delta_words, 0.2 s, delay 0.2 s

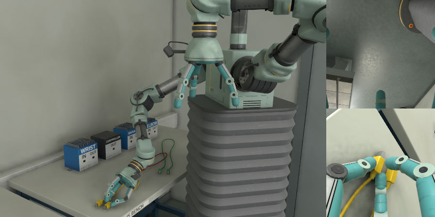R -199 605 1063, -54 56 -63, -84 -41 36, 17, tips 0 -16 147, 14 8 146, -15 9 147. L 98 143 749, 0 100 0, -19 0 98, 142, tips 0 82 147, 71 -41 147, -71 -41 147. Base. Camera 627, 0 22 98, 100 -1 0

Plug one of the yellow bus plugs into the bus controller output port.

R down 2 close 6t500502498i494496499m502498498 L right 0 tipaway 0 B500500500
